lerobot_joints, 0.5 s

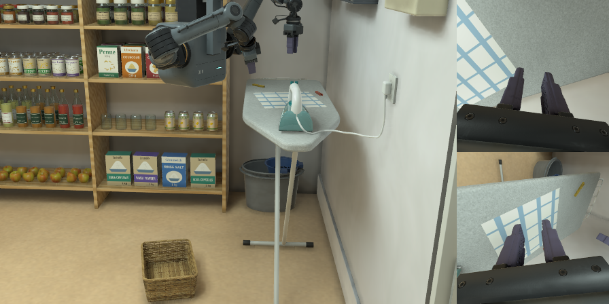R joints 111 53 -81 119 -67 48 136, 363 -95 1040, -23 60 -76, -60 53 60, 29. L joints 2 136 28 127 -76 52 146, 325 319 1060, 0 0 -100, 0 100 0, 29. Torso joints 396. Base. Camera 1482 -1874 1383, -54 78 -32, 82 57 1
{"right_j1.pos": 110.8, "right_j2.pos": 53.3, "right_j3.pos": -80.6, "right_j4.pos": 119.3, "right_j5.pos": -67.0, "right_j6.pos": 47.8, "right_j7.pos": 135.7, "right_grip.pos": 31, "left_j1.pos": 2.1, "left_j2.pos": 136.2, "left_j3.pos": 28.4, "left_j4.pos": 127.4, "left_j5.pos": -75.7, "left_j6.pos": 52.4, "left_j7.pos": 146.0, "left_grip.pos": 31, "t1.pos": 395.6, "forward.pos": 0.0, "left.pos": 0.0, "turn_left.pos": 0.0}

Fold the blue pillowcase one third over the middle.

{"right_j1.pos": 127.1, "right_j2.pos": 40.0, "right_j3.pos": -93.4, "right_j4.pos": 122.7, "right_j5.pos": -65.5, "right_j6.pos": 46.0, "right_j7.pos": 139.0, "right_grip.pos": 31, "left_j1.pos": 2.1, "left_j2.pos": 136.1, "left_j3.pos": 28.4, "left_j4.pos": 127.5, "left_j5.pos": -75.7, "left_j6.pos": 52.4, "left_j7.pos": 146.1, "left_grip.pos": 31, "t1.pos": 395.7, "forward.pos": 0.0, "left.pos": 0.0, "turn_left.pos": 0.0}
